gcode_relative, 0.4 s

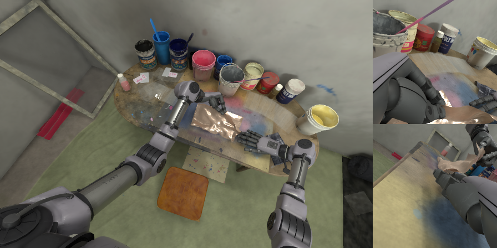R 551 -194 476, 3 34 -94, 9 94 34, 29, tips 56 104 75, 30 143 97, 5 153 102, -20 145 98, -45 124 84. L 624 16 612, -28 -77 -57, -95 31 5, 0, tips 14 -38 125, 21 -49 125, 5 -49 126, -12 -43 56, -28 -40 51. Base. Camera 215 25 1248, 38 18 -91, 42 -91 0

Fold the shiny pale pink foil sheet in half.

T1 G91 G1 X0.0 Y0.0 Z0.0 A0.0 B0.0 C0.0 S29.1
T2 G91 G1 X4.3 Y-16.0 Z-0.7 A0.1 B-0.2 C-0.4 S0.0
M100 (base) -5.7 12.0 0.8
